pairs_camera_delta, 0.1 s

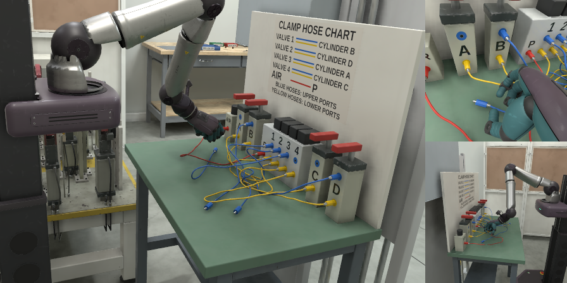R -11 -14 1455, 5 65 75, 97 14 -18, 11, tips 17 28 107, 17 66 108, 7 43 74, -10 40 66, -21 39 60. Base. Camera 1393, 7 -94 -33

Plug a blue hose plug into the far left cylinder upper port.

position x=-2 y=+16 z=+6 rotation rx=+0.2 ry=-2.1 rz=-0.7 thumb thumb_x=-1 thumb_y=-1 thumb_z=+1 index index_x=+0 index_y=+0 index_z=+0 middle middle_x=+0 middle_y=+0 middle_z=-1 ring ring_x=+0 ring_y=+0 ring_z=+0 little little_x=+0 little_y=+0 little_z=+0 | base forward=+0 left=+0 turn_left=+0.0
